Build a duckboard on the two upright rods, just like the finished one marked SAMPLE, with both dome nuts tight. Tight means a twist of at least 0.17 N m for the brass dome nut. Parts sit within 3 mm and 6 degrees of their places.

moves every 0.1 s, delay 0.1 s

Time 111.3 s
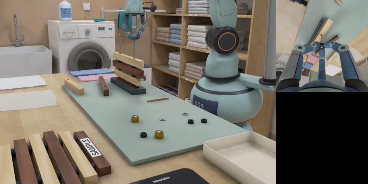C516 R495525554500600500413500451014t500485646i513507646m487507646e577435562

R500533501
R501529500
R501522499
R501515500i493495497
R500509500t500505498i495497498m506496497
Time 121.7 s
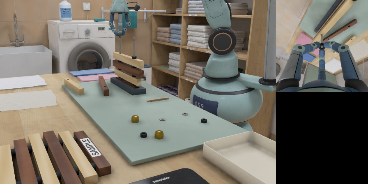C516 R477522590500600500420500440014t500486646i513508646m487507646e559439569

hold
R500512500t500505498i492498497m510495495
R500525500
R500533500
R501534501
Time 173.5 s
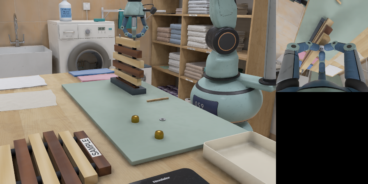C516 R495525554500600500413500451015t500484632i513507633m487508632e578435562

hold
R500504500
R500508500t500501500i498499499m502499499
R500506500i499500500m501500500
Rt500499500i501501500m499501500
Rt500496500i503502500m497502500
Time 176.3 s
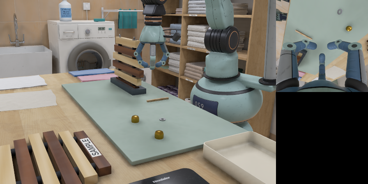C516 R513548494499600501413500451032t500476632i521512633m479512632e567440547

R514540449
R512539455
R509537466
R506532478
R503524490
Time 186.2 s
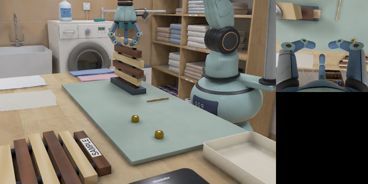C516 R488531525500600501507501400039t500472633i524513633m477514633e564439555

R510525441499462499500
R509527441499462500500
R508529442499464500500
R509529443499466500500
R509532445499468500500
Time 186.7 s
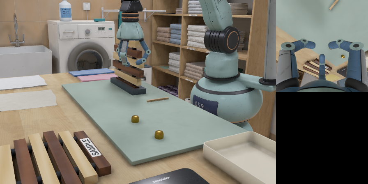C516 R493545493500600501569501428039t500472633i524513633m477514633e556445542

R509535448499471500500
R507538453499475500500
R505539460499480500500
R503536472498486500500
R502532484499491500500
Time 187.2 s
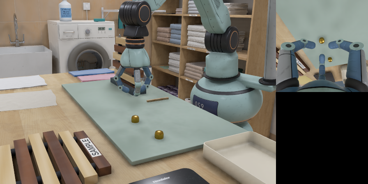C516 R497564468500600501594500467039t500472633i524513633m477514633e549457525

R500524493499495500500
R500516498
R500508500
R500503500
hold
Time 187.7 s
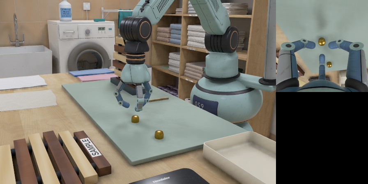C516 R498573465500600500596500473039t500472633i524513633m477514633e546463520

hold
hold
R500510499
R500520499
R499523499
R499520499
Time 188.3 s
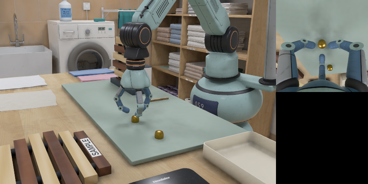C516 R498579465500600500596500473039t500472633i524513633m477514633e545465518

R500514500
R500509501
R500504501
hold
hold
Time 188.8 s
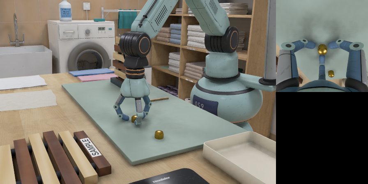C516 R497584465500600500596500473039t500472633i524513633m477514633e543468516

Rt500507500i495497500m505497500
hold
Ri495497500
Rt500503500i495497500m505497500
Rt500503500i495497500m505497500
Ri495497500m505497500
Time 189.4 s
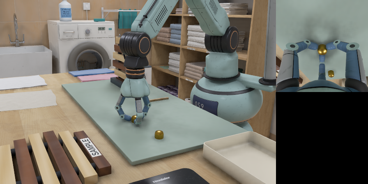C516 R497584465500600500596500473024t500480633i517510633m483510633e543468516

Rt500504499i499500499m500499499
Rt500501499i497499498m503498498
Rt500503497i494497495m506497495
Rt500504496i491495494m510495494
hold
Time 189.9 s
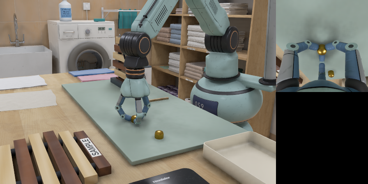C516 R497584465500600500596500473020t500482632i515509632m484509632e543468517

hold
R500490501
R500478504
R500468514
R500462525500499500500
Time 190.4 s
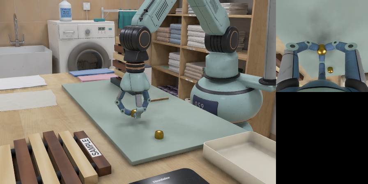C516 R497578466500600500596500473019t500482632i515508632m485509632e544466518

R498459536500498500500
R497459544
R498460548501498499500
R500462550501497499500
R500463550501497500500
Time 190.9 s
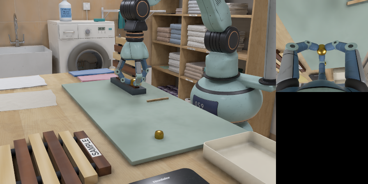C516 R496556488500600499597500476019t500482632i515508632m485509632e552450535

R500463550501498500500
R500464552501498500500
R499466554501497500500
R498467556501497499500
R498468556501498499500
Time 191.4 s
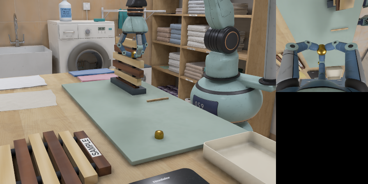C516 R496537516500600499598500481019t500482632i515508632m485509632e565439552

R499468556501498500500
R499469555501498500500
R499473552501498500500
R498478548
R498489538502499499500
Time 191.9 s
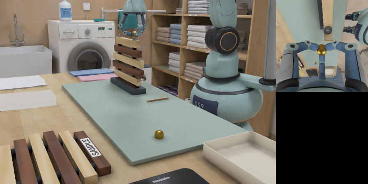C516 R496521546499600498599500484019t500481632i515508632m485509632e578435561

R499500525
R499507512
R500510504
hold
R500502500
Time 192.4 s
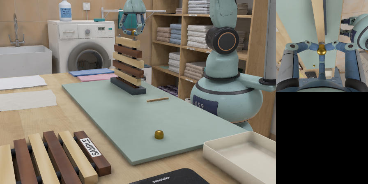C516 R496522555500600500599500485019t500481632i515508632m485509632e578435562

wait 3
R500500499
R500501498
R500503498
R500505499
R500505500
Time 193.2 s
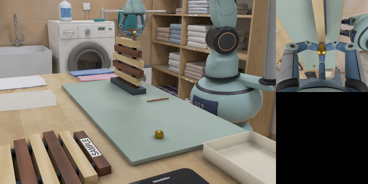C516 R495523554500600500599500485019t500481632i515508632m485509632e578435562

R500504500
R500503500i492495495m507495495
hold
hold
R500501499
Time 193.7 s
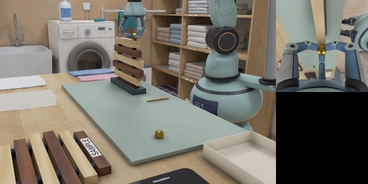C516 R495525554500600500599500485019t500481632i515508632m485508632e577435562

R500503499500504500500
R500503499500523500500
R500502499500543500500
R500502499500553500500
R501502500500556500500
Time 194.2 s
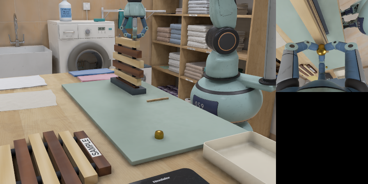C516 R495526554500600500583500445019t500481632i515507631m485508631e577435562

R500502500500556500500
R499502499500556500500
R499502499500556500500
R500502500500556500500
R500502500499556500500
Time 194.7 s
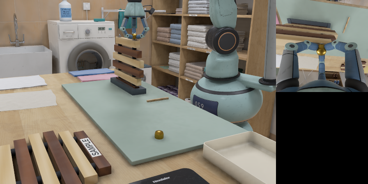C516 R495526554500600500495500400019t500481632i515507631m485508631e577435562

R500502500499556500500
R500502500500555499500
R500502500500555499500
R500502500500557500500
R501502500500557500500
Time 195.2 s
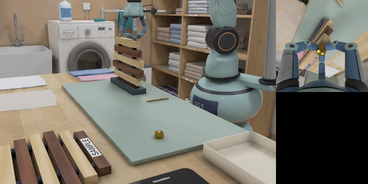C516 R495526554500600500411500454019t500481631i515507631m485508631e577435562

R501502499500555500500
R500502499500556500500
R500502499500556500500i493496496m508496496
R501502499500556500500
R501502499500556500500
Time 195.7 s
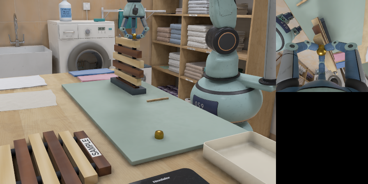C516 R495526554500600500415500553019t500481631i515508631m485508631e577435562

R501502499500556500500
R501502499500557500500
R501502499500556500500
R501502499500556500500
R501501499500556500500
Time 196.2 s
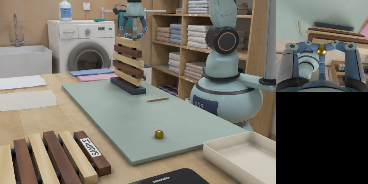C516 R495526554500600500503500600019t500482631i515508631m485509631e577435562

R500501499500556500500
R500502499500556500500
R500502499500556500500
R501502499500552500500t500503499i494497497m505496497
R501502499500533500500t500501499i498499499m502499499
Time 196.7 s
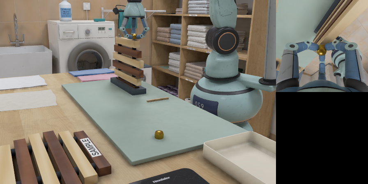C516 R495526554500600500588500548019t500481631i516507632m485509631e577435562

R500502499500512500500t500499500i501501500m499501500
Rt500497500i502502500m497502500
R500501500t500496500i503502500m496502500
hold
Rt500499500
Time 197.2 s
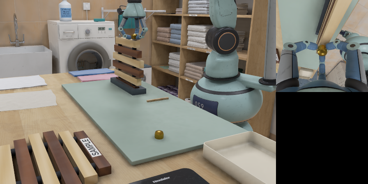C516 R495526554500600500595500530027t500478631i519509632m483511631e577435562

Ri501501500m498501500
Rt500500501m498501501
Rt500499501i501502501
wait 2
R500500500500477500500
R500500500500454500500
R500500500500445500500
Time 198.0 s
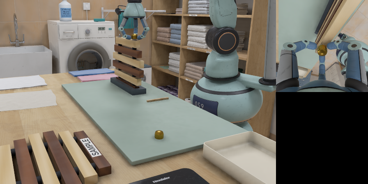C516 R495526554500600500586500551031t500476632i520512633m480512632e577435562

R500499500500445500500
R500499500500444500500
R500500500500444500500
R500500500500444500500
R500499500500445500500
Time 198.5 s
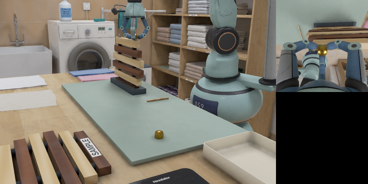C516 R495526554500600500499500600031t500476632i520512633m480512632e577435562

R500499500500445500500
R500500500500445500500
R500500500500444500500
R500500500500444500500
R500500500500445500500
